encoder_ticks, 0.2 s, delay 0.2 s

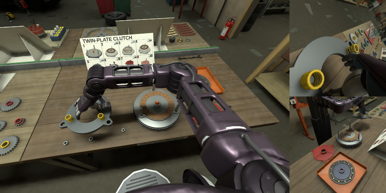R joints 78 11 -86 97 77 -63 -15, 433 136 989, 17 -12 -98, -11 98 -14, 77, tips 17 18 107, 20 105 93, 4 109 102, -13 102 97, -32 104 71. Torso joints 720. Base. Head -13 52. Camera 128 -17 1434, 60 -14 -79, -23 -97 0
2941,2178,1070,3156,2924,1333,1882,77,17,18,107,20,105,93,4,109,102,-13,102,97,-32,104,71,720,0,0,2048,1897,2639

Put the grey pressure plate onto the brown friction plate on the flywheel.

2958,2220,1082,3194,2951,1332,1872,81,21,-29,92,22,120,81,4,125,90,-23,117,86,-32,104,71,717,0,0,2048,1897,2639
